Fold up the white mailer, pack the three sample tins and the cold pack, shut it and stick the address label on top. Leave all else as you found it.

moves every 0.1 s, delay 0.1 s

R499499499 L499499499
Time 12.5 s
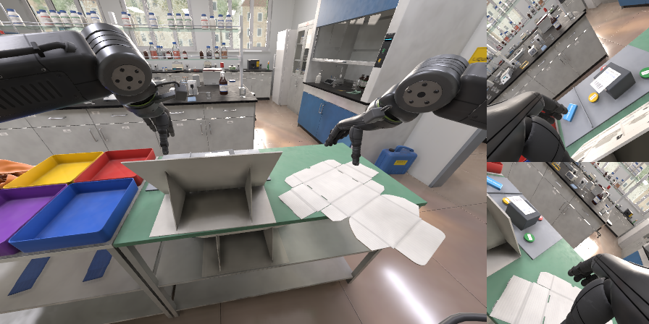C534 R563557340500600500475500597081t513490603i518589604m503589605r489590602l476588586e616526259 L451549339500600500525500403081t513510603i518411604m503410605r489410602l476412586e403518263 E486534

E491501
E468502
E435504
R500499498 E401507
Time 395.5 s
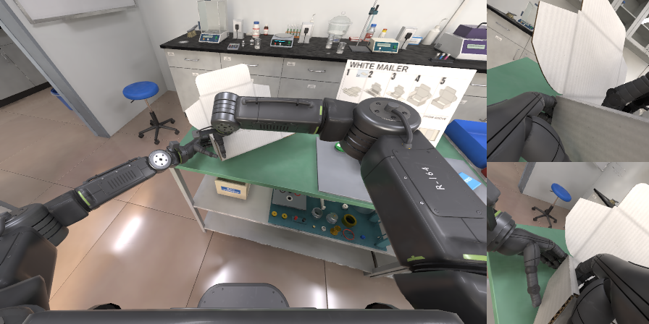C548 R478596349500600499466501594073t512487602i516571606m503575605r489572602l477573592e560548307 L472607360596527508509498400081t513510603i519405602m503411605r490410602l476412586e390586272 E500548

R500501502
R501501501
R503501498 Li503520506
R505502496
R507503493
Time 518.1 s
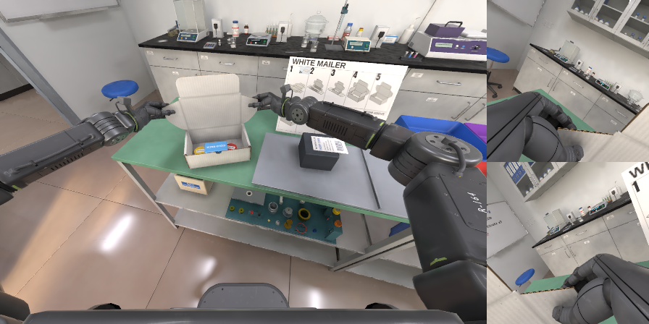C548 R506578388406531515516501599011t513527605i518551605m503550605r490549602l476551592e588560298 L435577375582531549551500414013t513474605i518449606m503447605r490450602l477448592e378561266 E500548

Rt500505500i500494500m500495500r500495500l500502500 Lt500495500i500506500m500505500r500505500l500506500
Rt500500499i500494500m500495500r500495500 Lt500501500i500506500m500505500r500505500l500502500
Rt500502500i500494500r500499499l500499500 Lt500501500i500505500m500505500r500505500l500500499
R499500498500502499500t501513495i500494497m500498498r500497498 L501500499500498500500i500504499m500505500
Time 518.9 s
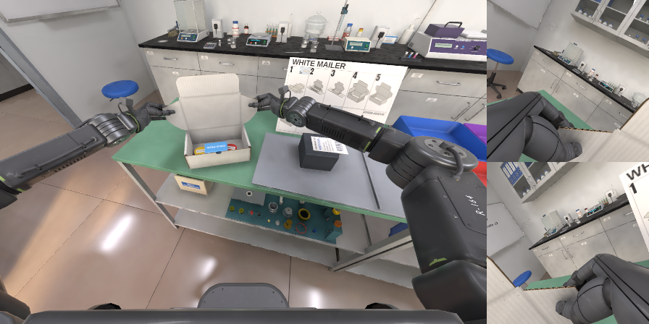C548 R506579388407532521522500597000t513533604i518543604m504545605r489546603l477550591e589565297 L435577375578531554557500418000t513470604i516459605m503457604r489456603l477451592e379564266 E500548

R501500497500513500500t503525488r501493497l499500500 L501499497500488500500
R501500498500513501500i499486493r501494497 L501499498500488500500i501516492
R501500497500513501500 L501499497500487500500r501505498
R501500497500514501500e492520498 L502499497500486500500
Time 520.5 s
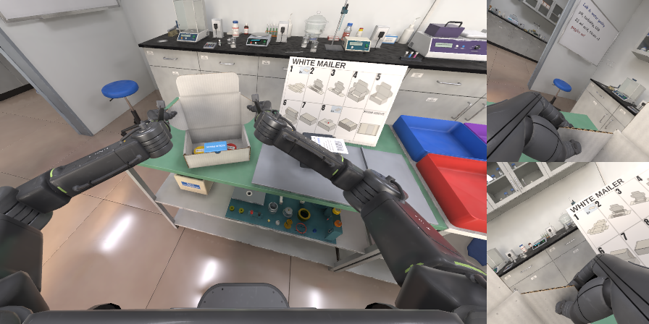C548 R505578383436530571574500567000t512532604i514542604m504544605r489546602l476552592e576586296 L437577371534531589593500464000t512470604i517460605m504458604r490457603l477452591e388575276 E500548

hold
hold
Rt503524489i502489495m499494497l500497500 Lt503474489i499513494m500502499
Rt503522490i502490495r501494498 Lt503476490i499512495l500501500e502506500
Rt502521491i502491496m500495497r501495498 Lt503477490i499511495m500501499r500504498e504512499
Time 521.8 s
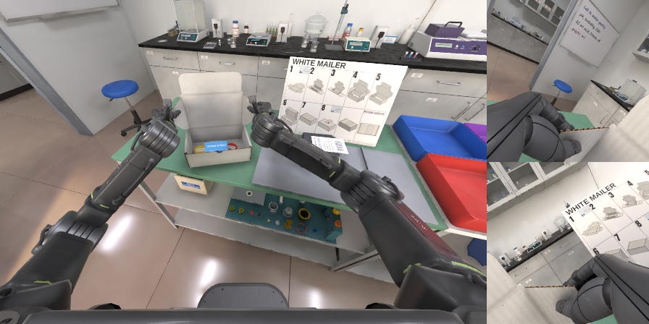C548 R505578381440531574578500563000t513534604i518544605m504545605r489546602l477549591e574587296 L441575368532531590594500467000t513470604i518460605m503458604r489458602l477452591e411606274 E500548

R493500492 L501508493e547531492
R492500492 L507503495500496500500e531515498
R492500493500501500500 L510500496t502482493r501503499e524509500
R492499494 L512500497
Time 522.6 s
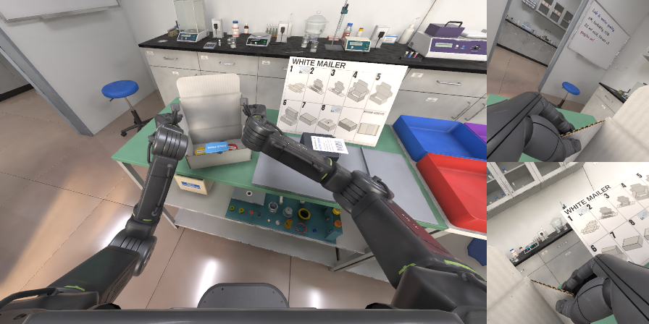C548 R500578377443531576580501560000t513534604i518545605m504544605r489543601l477548592e570588297 L444577366526532591596500473000t514468604i519458605m503457604r490459602l477452591e429616272 E500548

R491499497 L513498501e520503502
R491499497t500515494i499491497l501499500 L511498502
R492499497 L509499502
Lt499486494i498515494m500503498r500501500
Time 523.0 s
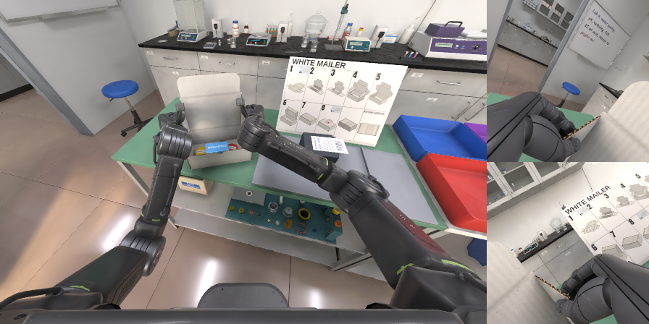C548 R499578377443531576580501559000t514534604i518547606m503546605r490543601l477548592e568588298 L446577366525532591597500474000t514467603i518455606m503456604r490459602l477452591e434617272 E500548

Ri499491497m500493497r500499500l500499500
R495500498500498500500 L506499501
L506498501501502500500
Lt496485494m501502500r500502499
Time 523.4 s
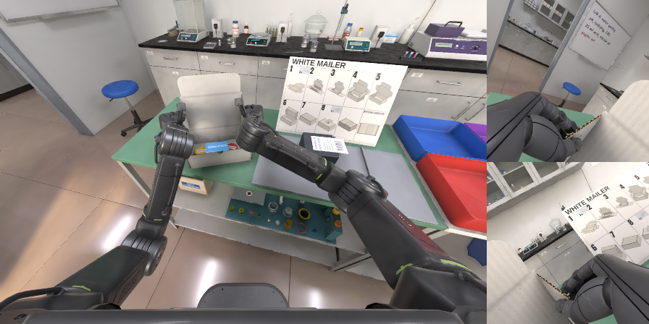C548 R499578377444531577581500559001t514534603i517548606m503547605r489543602l477547592e568588298 L446577366524532592597500474000t516468603i522456606m503457604r489459602l477452591e434617272 E500548

Rt499513495i500489496r501498499l500499500
Rt499512495i500490496m501494498 Lt495486495
Rt499511495m501495498 L507498500t495487495
R494500498t498510496i499491497r500499500 L508499500t495488495m500501499
R494500496 L509499499t495489495i495514494r501501500
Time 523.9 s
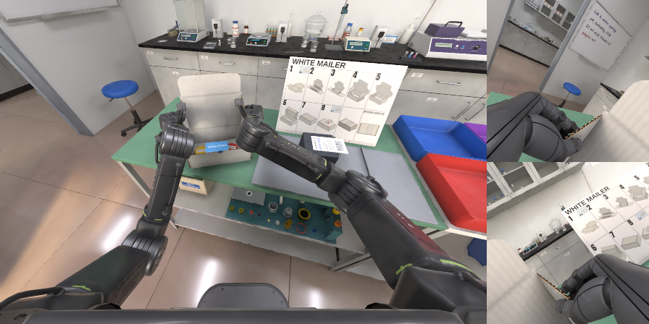C548 R499578377444531577581500559001t514534603i518548606m503548605r490543602l477546592e567588298 L446577366524532592597500475000t516468604i522456606m504457604r489459602l477452591e435617272 E500548

R494500495t498509497m500494498 L509500498t494489496
R495501494e497508496 L509501497t494489496m500501500
R496502494t499508497m500490496 L508502496i492514494
R496503494e495513494 L507502496
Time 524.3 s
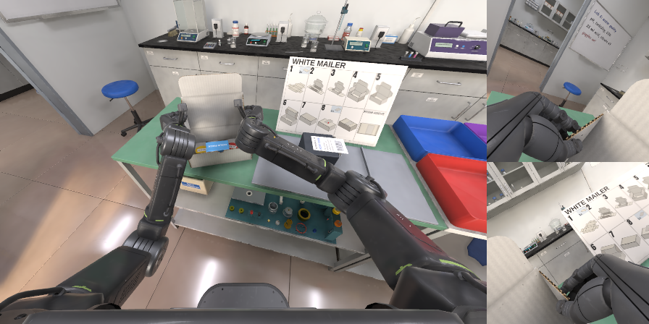C548 R498578376444531577581500559004t512534604i518551607m503550606r490544602l477546592e567590297 L447578366524532592597499475000t515469604i524456606m504456604r490459603l477452591e435618271 E500548

R496503494 L507501496t496490496
R497504494m502491496e495513493 L507501496i496515494
R497504494t500508497 L507502496t498491497
R497504493e495513492 L506503496
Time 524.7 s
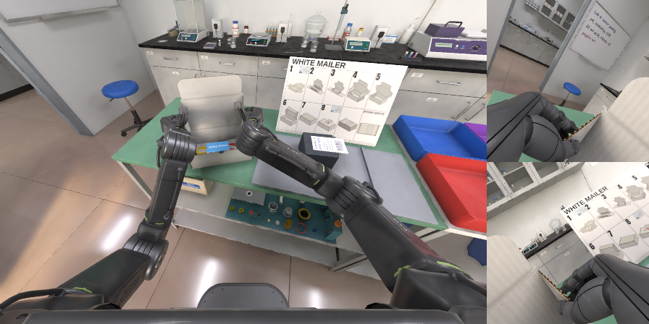C548 R498579374444531577581500559004t512534604i518550607m503549606r490544602l477546592e566594295 L448579364524531592597500475001t513469604i522455606m504456605r490459603l477452591e435619270 E500548

R497503493 L506503496
R497503494e494512493 L506502497
R497503496t500508498m500489495r500499499 L506501498
hold
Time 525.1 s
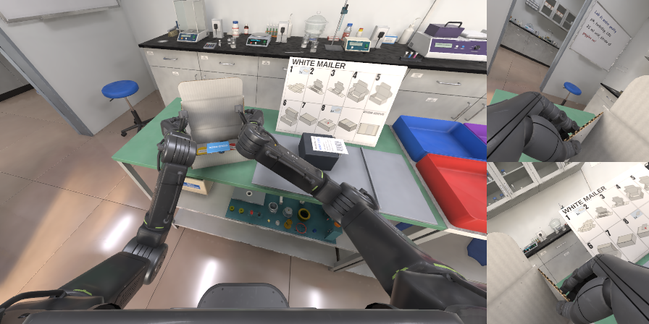C548 R499580373444531577581500559004t512533604i518551607m504550607r490544602l477546592e565598293 L448580363524531592597500475001t513470604i523456606m504456605r490459603l477452591e435620268 E500548

R496502498 L506500500t499489497
hold
Rt501509497m501490495r500501500
hold
Rm501491496r500499500
R496502498e496505498 Lt500489496
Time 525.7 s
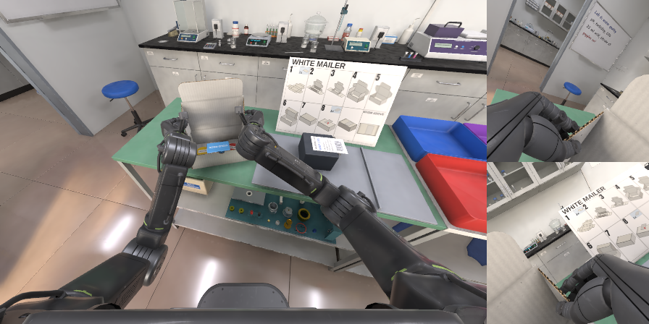C548 R499581373444531577581500559005t512533604i518551607m502549606r489544602l477546592e564598293 L448580362524531592597500475001t513469604i523456606m504456605r490459603l477452591e435620268 E500548

R496502497 L507500500
R496504496e494510494 L508501499
R496505495e494511493 L509502498
R497506494 L509503497
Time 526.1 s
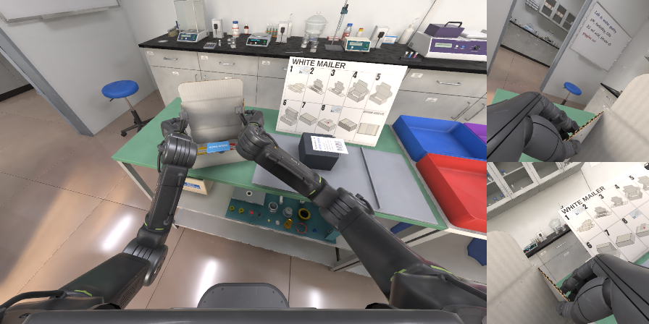C548 R499581372444531577581500559005t512532604i518551607m502549606r489544602l477546592e564600292 L448581362524531592597500475001t513469604i523456606m504456605r490459603l477452591e435620268 E500548

R497506494 L509503497
R497507494 L509504497
R497507494 L508504497t501489496
R498507494t502508497 L508504497
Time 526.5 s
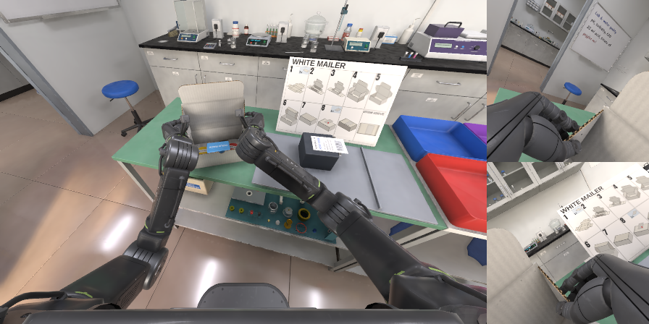C548 R499582371444530577581500559005t512532604i518551607m502549606r489544602l477546592e563602290 L449582360524531592597500475001t513469604i524455606m504456605r490459603l477452591e435621266 E500548

R498506495 L508504497
R498506495 L508505497
R498506495e498507493 L507505497
R498506495e495510492 L507505498t502490497
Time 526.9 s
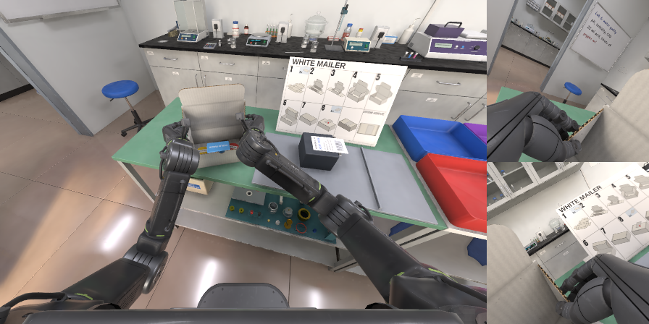C548 R499583369444531577581500559005t512532604i518551607m502549606r489543602l477546592e564604289 L449583359524530592597500475001t513469604i524455606m504455605r490459603l477452591e435622264 E500548

R498506496 L507504499
Ri499487495m502491495r500499500e494508493 L507504500
hold
R497503498
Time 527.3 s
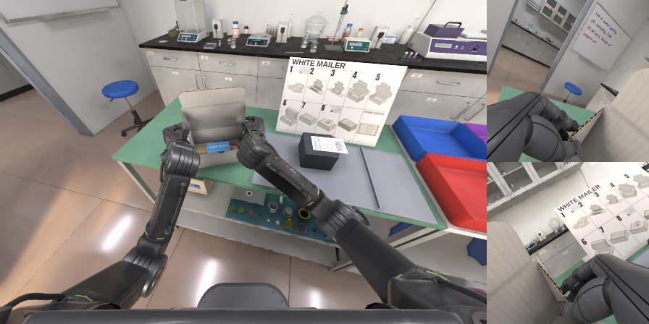C548 R499585369444531577581500559005t513532604i519551606m503549606r489543602l477546592e562607286 L449584358524530592597500475002t513469604i525455606m504455605r490459603l477452591e435623263 E500548

hold
Lt503489497
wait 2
R497502498 L506502501
R498502497501498500500 L506503500500503501500
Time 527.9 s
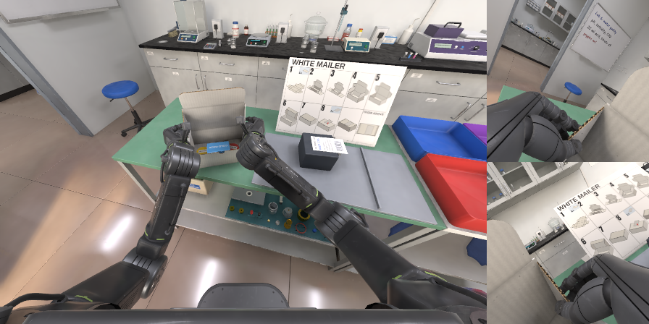C548 R499585369444531577581500559005t514532604i519551606m504549606r489542602l477546592e561607286 L450584358524530592597500475002t514469604i525454606m504455605r490459603l477452591e435623263 E500548

R498504496502498501500 L506504499502503501500
R498505495503498501500 L507505498503503501500
R498506495504498501500 L507506498503503501500
R498506495504498501500 L507506498503503501500e494503493
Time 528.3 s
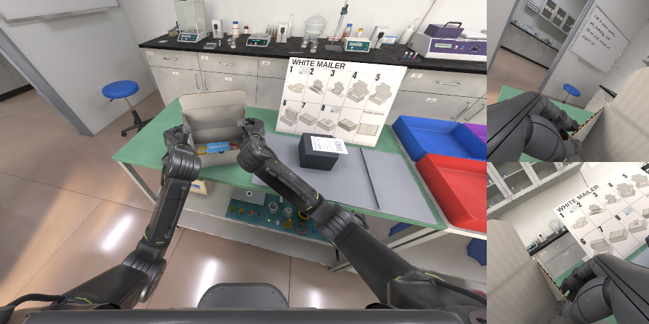C548 R500586367444528578581499559005t513532604i519551606m504549606r489542602l477546592e562609284 L450585357524527593597502475002t514469604i525454607m504455605r490458603l477452591e435624260 E500548

R498506495504498501500 L507507498503503501500
R498507495504498501500i498486496r500499500 L507507498503503501500
R497506496 L506507499503503501500
R497505497502498501500e499506493 L506506500
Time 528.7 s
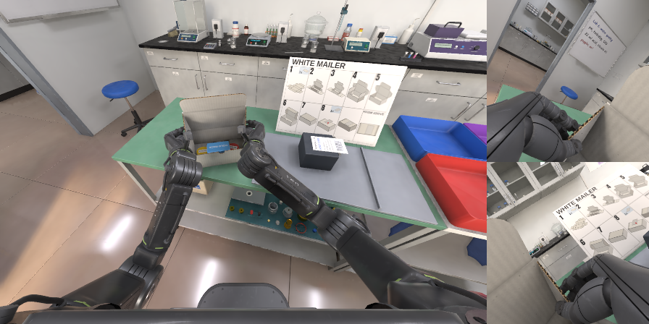C548 R500587366443523579581496559005t513532604i519551607m504549606r489542602l477546592e563610282 L450587356524523594597504475002t514469604i525454607m504455605r490458603l477452591e433625257 E500548

L506504501501502501500
L506503501
R497501499500498500500
hold
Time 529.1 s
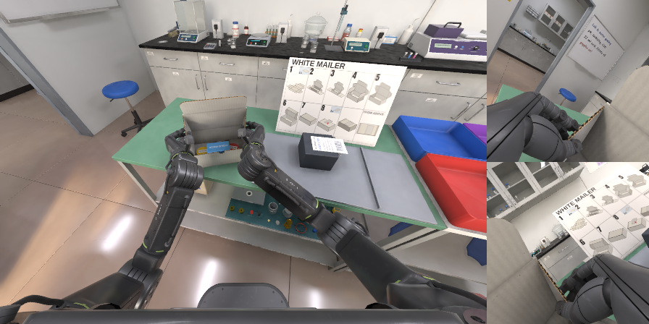C548 R500588366443522579581496559005t513532604i519551607m504548606r489542602l477546592e563612281 L450587356523521595597505475002t514469604i525454607m504455605r490458603l477452591e433625256 E500548

Ri498485494r500499500 L505502502
hold
R498501500t501507498i498487495m500493497 Lt502492497i491514494
R499501500t501506499i498488496 L504501502t501494498i492513495
R500500500t501505499i498489497m500495498 L502500501t501495499i494512496m500501499r500501499
R500500500t501505499i498490497 L500499500t500496499i499510497
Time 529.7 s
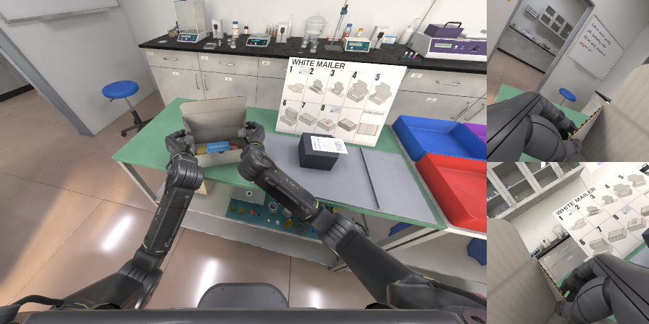C548 R500588366443522579581496559005t513531604i519551606m503547605r489541602l477546592e563612281 L450588356524522595597505475002t514469604i519454607m504455605r490459603l477452591e433625256 E500548

R500500500t501505499i498491497m500496499 Lt499496499
Li499509497r499500500
Rt500503499i500496499m500498499 Lt500497499
Rt500501500i501501501m500501500
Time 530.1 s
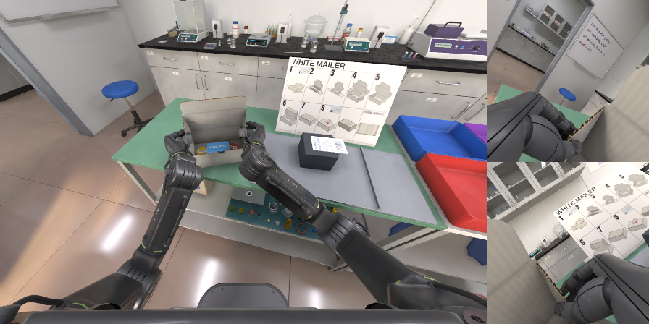C548 R500588366443522579580496560005t513530605i518550606m503547605r489541602l477546592e563612281 L450587356524522595597505474002t513470604i518454606m504455605r489458603l477452591e432625256 E500548

Rt500499500i501502500r500501500l500501500 Lr501501500
Ri500501500m500502500r500502500l500502500 Lt500497499m499500500r501502499
Rt500498500i500502500m500503500r500503500l500503500
Rt500497500i500502500m500503500r500503500l500504500
Rt500492500i499508499m500508500r500513500l500509500 Lr500501500
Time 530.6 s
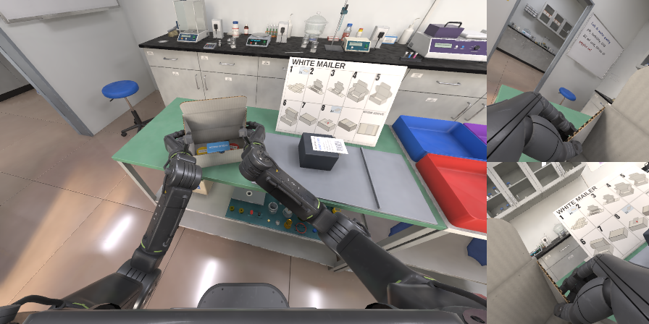C548 R500588366442522578580496560011t513529605i519554607m503550605r489543602l478548592e563612280 L450587356524522594596505474003t513471604i518455606m503455605r489459602l477452591e432625256 E500548

Rt500491500i499510498m500510500r500516500l500512500 Lr500499500
Ri499509497l500510500 Lr500501500
Rm500505500r500507500l499506500
Ri500499500
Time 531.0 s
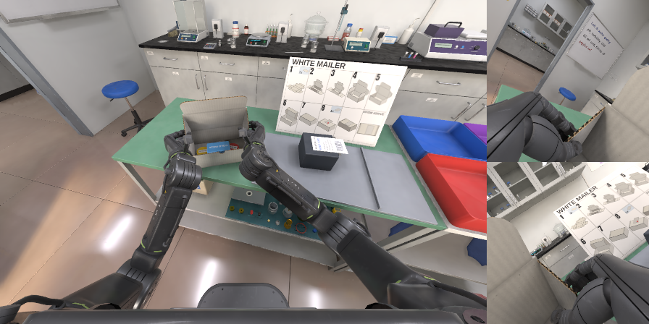C548 R500588366442522578580496560029t512520605i518563604m503560605r489559602l478560592e563612280 L450587356524522594596505474003t513471604i518455606m503455605r489459602l477452591e432625256 E500548

Rt500499500i500497501
Ri500496501l500501500
hold
Ri500497500m501499499
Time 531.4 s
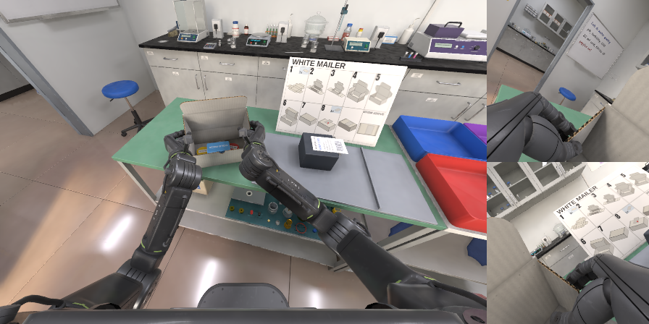C548 R500588366442522578580496560030t512519605i518562605m503562605r489560602l477562592e563612280 L450587356524522594596505474003t513471604i518455606m503455605r489459603l477452591e432625256 E500548

Rm500499500
Ri500497500m500499500
hold
Ri500497500
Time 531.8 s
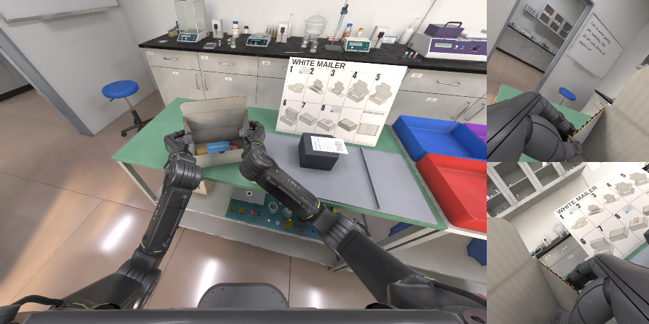C548 R500588366442522578580496560030t512519605i518561605m503561605r489560602l477562592e563612280 L450587356524522594596505474003t513471604i518455606m503455605r489459603l477452591e432625256 E500548

hold
R502498495e498505495
R505496487500501500500i500497500e496510488
R511493477t500499500r500501500e499514482
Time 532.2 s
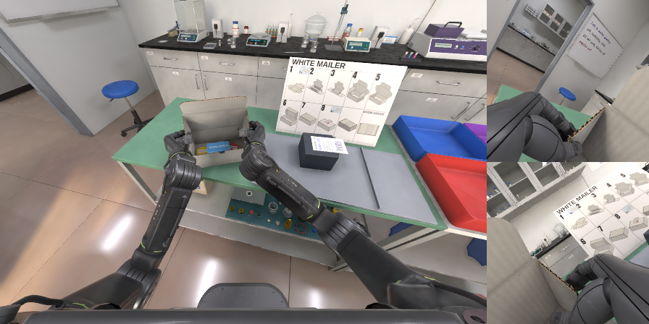C548 R500588366442522578580496560029t512519605i518561606m503560605r489560602l477562592e563612280 L450587356524522594596505474003t513471604i518455606m503455605r489459603l477452591e432625256 E500548

R517489467t500500499i500497499m500499500r501500500e501518475
R524485467501500499500t500496500i500502499m500504500r500504500l500504500e503519472
R531482473501498496500t500499500i500502499m500501500r500501500l500501500e506517473
R532482484501495492500t500495500i500507500m500505500r500505500l500504500e515507483
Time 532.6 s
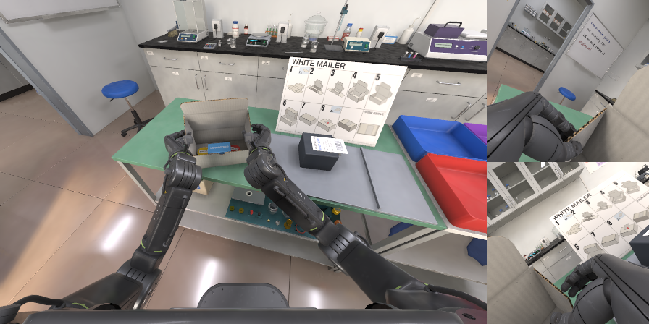C548 R506584356442523579580496560031t512517604i518560605m503562605r490562602l477564592e564619271 L450587356525522594596505474002t513471604i518457606m503455605r489459602l477452591e432625256 E500548

R529483495500491488500t500498500i500504500m500502500r500502500l500502500 L502499500500501500500
R523485502500489485500t500495500i500506501m500505500r500505500l500505500
R519486505500487483500t500498500i500502500m500503500r500502500l500504500
R515487506500486483500t500495500i500505500m500505500r500505500l500504500
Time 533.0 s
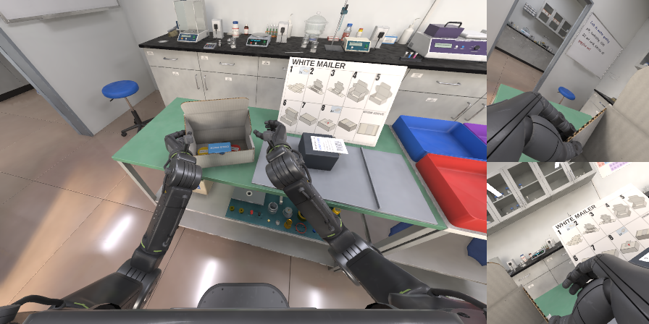C548 R515579354438531573572485568040t512513605i518566605m503566605r490566602l477568592e574616271 L450587356525522594596505473002t513471604i518457606m503455605r489459602l477452591e432625256 E500548

R512487507500486483500t500498500i500502500m500502500r500502500 L500500499
R510487508500486482500t500495500i500505500m500504500r500505500l500504500 Lt499497499i500505498r500501499
R509487509500486482500i500502500r500502500l500504500
R507486509500486482500t501495500i500505500m500505500r500505500l500501500
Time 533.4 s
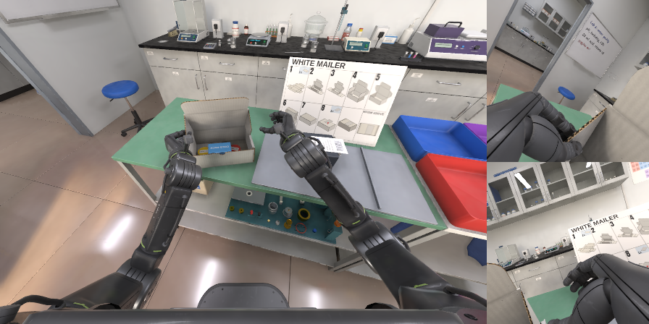C548 R518576356435542564558474577047t512510605i518569605m503569605r489570602l477572592e582609274 L450587356525522594596505473003t513471604i518457606m503455605r489460602l477452591e432625256 E500548

R504485510499487482500t501496500i500502500m500503500r500502500l500503499
R502484511499487482500t500495500i500505500m500505500r500505500l500504499
R500483512499487483500t500496500i500503500m500502500r500502500l500503499
R500482514500486483500t500495500i500505500m500505500r500506500l500503499
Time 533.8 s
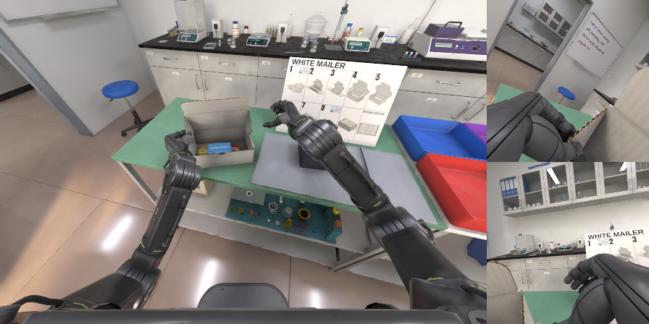C548 R520572360437558552537463585059t513504605i518575605m503575605r489575602l477577591e591596281 L450587356525522594596505473003t513472604i518458605m503455605r489460601l477452591e432625256 E500548

R499483515500486483500m500502500r500502500e510464518
R499483515500486482500t500495500i500505500m500506500r500506500l500505498
R498484516500486482500m500501500r500502500l500502499
R498484516500487482500t500495500i500505500m500506500r500506500l500504498
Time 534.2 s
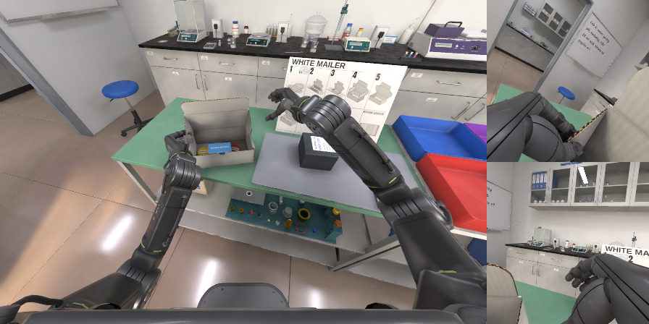C548 R519567365443570542514458590069t513498605i518580605m503580605r489580602l477581589e594584287 L450587356525522594596505473003t513472604i518458605m503455605r489460601l477452591e432625256 E500548

R497484517500487483500m500502500r500502500l500501499
R496484516500486483500t500495499i500505499m500507499r500506500l499505498
R494484515500486483500t500498500i500502500m500502500r500502500l499502499
R493484514500486483500t500496499i500504499m500506500r500506500l500504498
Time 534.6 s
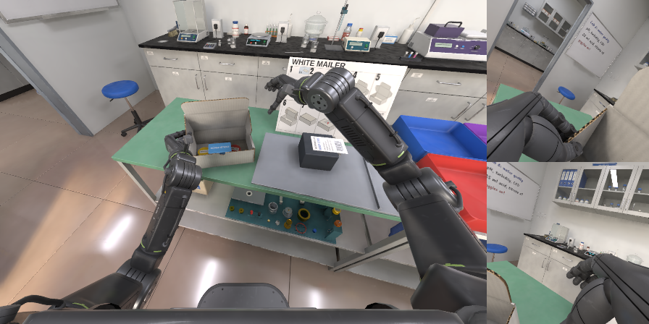C548 R519562370452581533491458590080t512493604i518586605m503585605r489585602l477585587e592574293 L450587356525522594596505473003t513472604i518458605m503455605r489460601l477452591e432625256 E500548

R491485512500486482500t500497499i500503499l500503498
R487486512500487482500
R479487511500487482500
R470488511500487483500
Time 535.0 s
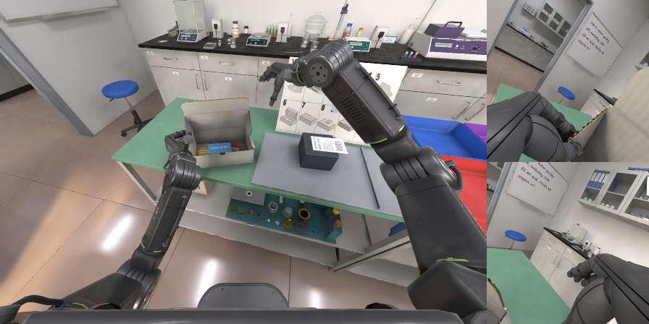C548 R516559374463589527471461588081t512490603i518587605m503589605r489590602l477587586e587567298 L450587356525522594596505473003t513472604i518458605m503455605r489460601l477452591e432625256 E500548

R460488510500487483500
R454490509500488485500
R451491507500490487500
R450494505501493490500
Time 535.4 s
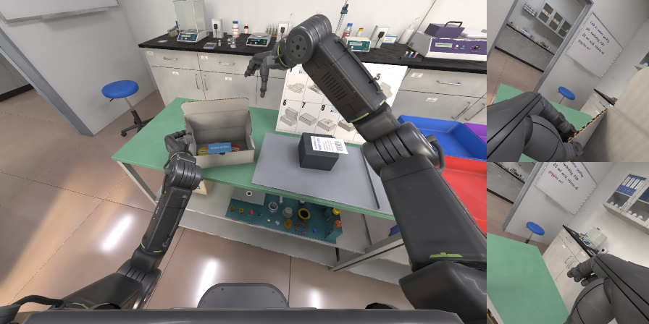C548 R503555378479595521450471581081t512490603i518587605m503589605r489590602l476588585e570555306 L450587356525522594596505473003t513472604i518458605m503455605r489460601l477452591e432625256 E500548

R449496504501496493500e456475507
R449498501
R450499496501499499500e465482502
R451500490
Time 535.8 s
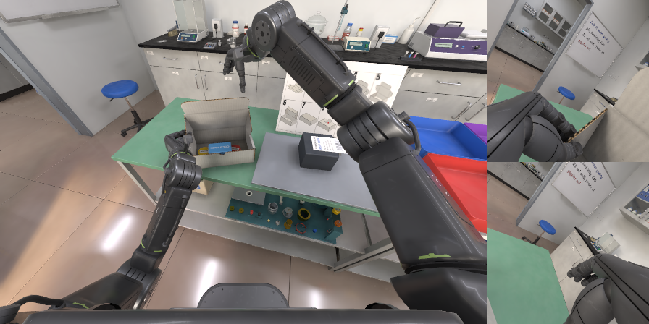C548 R487553380485597520443475578081t512490603i518587605m503589605r489590602l476588585e556548308 L450587356525522594596505473003t513472604i518458605m503455605r489460601l477452591e432625256 E500548

R453502485
R458504483
R467504484
R478503488
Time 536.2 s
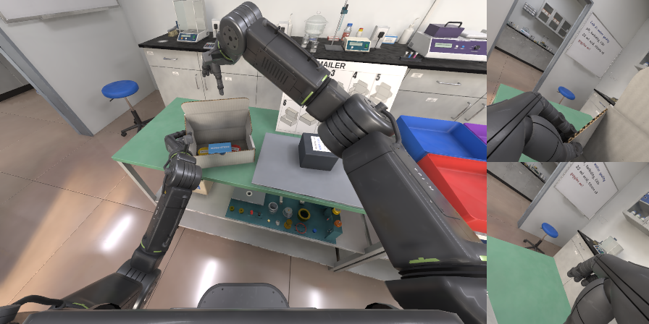C548 R471555376485597521443475578081t512490603i518587605m503589605r489590602l476588585e547547308 L450588356525522594596505473003t513472604i518459605m503455605r489460601l477452591e432625256 E500548

hold
hold
R500500498
hold
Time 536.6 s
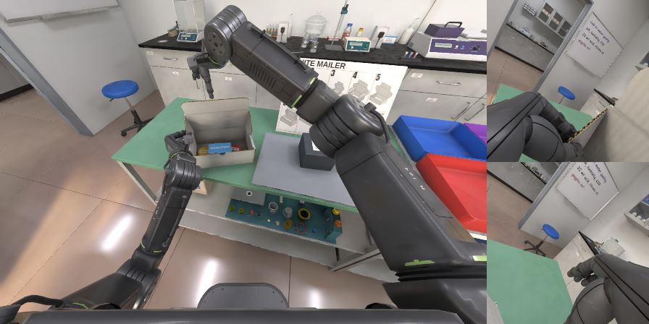C548 R467556374485597521443474578081t512490603i518587605m503589605r489590602l476588585e546547307 L450588356525522594596505473003t513472604i518459605m503455605r489460601l477452591e432625256 E500548

hold
hold
hold
R502499499
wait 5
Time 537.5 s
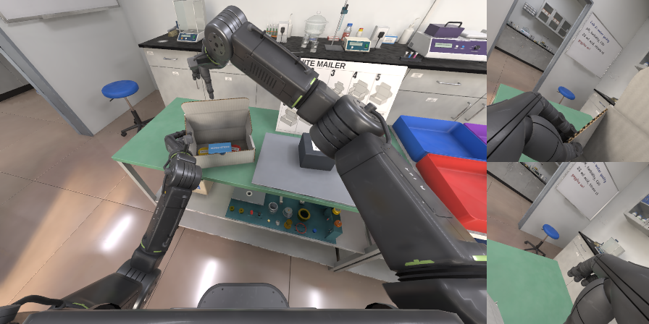C548 R468556374485597521443474578081t512490603i518588605m503589605r489590602l476588585e546547307 L450588356525522594596505473003t513472604i518459605m503455605r489460601l477452591e432625255 E500548

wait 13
R503500496500501500500
R505501492
R507502490500502500500
R507502489500502500500e513498500 Lt500496499i499503499
R507501489 Lt500499500i500501500
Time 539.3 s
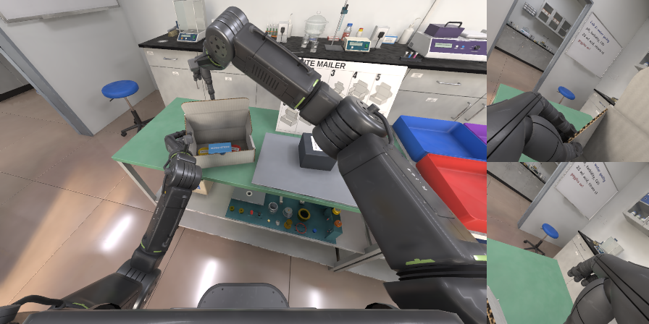C548 R469556371485597521444474579081t512490603i518588605m503589605r489590602l476588585e549548308 L450588356525522594596505473003t513472604i518459605m503455605r489460601l477452591e432625256 E500548

R507501489499502500500e512494500 Lt500501500i500499500r500499500l500499500
R505500492 L501498495t500502500m500498500r500498500l500498500
R503500495 L501497490t500502500i500498501m500497500r500497500l500497500
R502500497500500500500 L502496484t500502500i500496501m500496500r500497500l500497500
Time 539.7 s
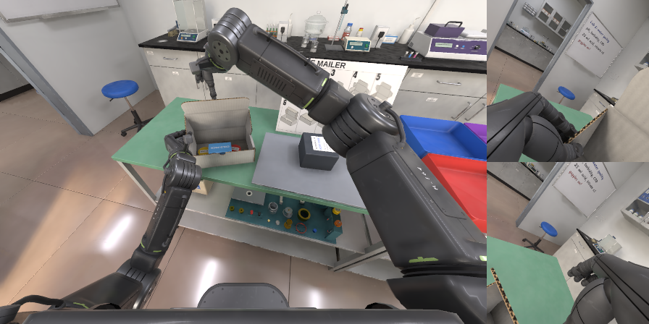C548 R471557369486597521446474580081t512490603i518588605m503589605r489590602l476588585e552547308 L450587355525522594596505473005t513474605i518458605m503455605r489460601l477452591e432625255 E500548

L501495479m500498500
Rt501499500 L498493473t500507499i500488500m500492500r500490500l500493500
L494492469t500502500i500487500m500498501r500492500l500498500e504508479
L487492470499502501500t500506500i500488499m500493501r500489500l500494500
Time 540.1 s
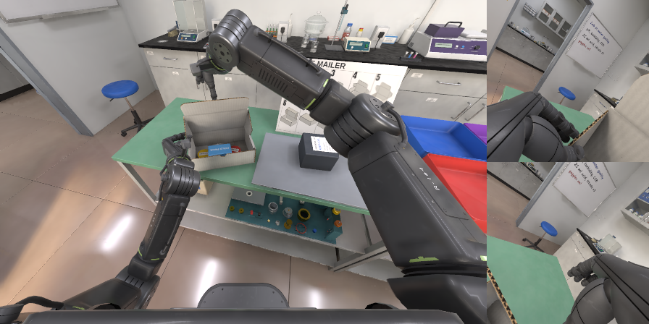C548 R471557368486597521446475580081t513491604i518588605m503589605r489590602l476588585e553547308 L450586348526522594596505473016t513479604i518452606m503448605r489452601l477446592e432627250 E500548

Rt500498499 L481493475497504503500t500501500i500495499m500497500r500494501l500498500e496504481
L480494485493507506500t500506500i500493500m500492500r500490501l500492500e490500490
R500499499t500497499 L482496494491510509500t500502500i500498500m500497500r500496500l500497500e490498498
L486497499489512511500t500507500i500493500m500493500r500492500l500492500e488496506
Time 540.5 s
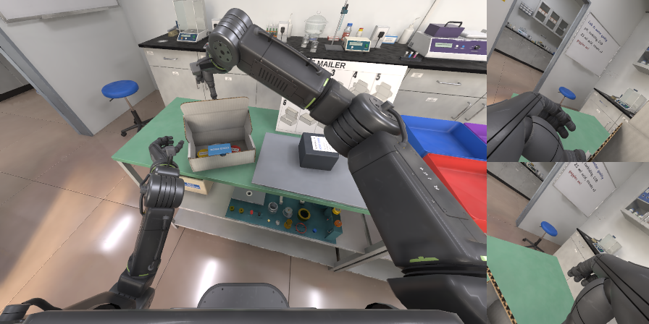C548 R471556369486597521446475580081t512490603i518588605m503589605r489590602l476588585e553547308 L444584341530528591594507467029t513483604i518442605m503442605r489442602l476440592e430627245 E500548

L488498501489513511500t500503500i500497500m500497500r500497500l500497500e487495509
Rt501498499 L490498501488513511500t500508500i500492500m500492500r500492500l501493500
L492497501489512511500i500494500m500493500r500494500l501495500
L495498501492509508500t500503500l500495500e456480511
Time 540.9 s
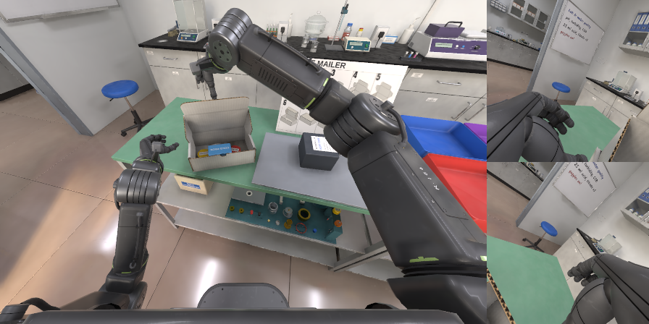C548 R471556369486597521446475580081t512490603i518588605m503589605r489590602l476588585e553546308 L440584341538544582587513453041t513489604i518435605m503435605r489435602l477434592e424625248 E500548

Lt500499500l500497500e442472507
Rt501499500 Le434464505
Rt501500500 Le437459505
Rt502501500 Le441454506
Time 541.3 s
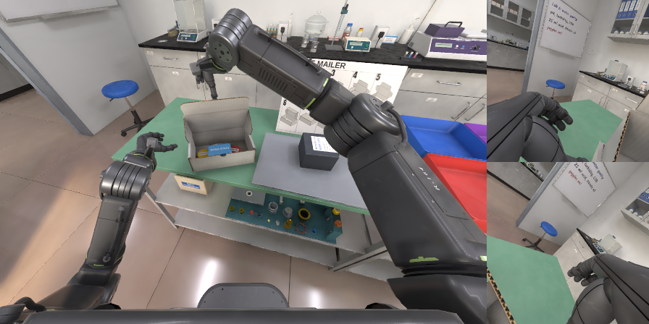C548 R471556369486597521446475580081t512489603i518588605m503589605r489590602l476588585e553547308 L440584341540550577583515447045t513490604i518432605m503432605r489432602l477429592e404615250 E500548

Le446449507
Rt501501500 Le451445509
Rt501501500 Le458444510
Le466446510
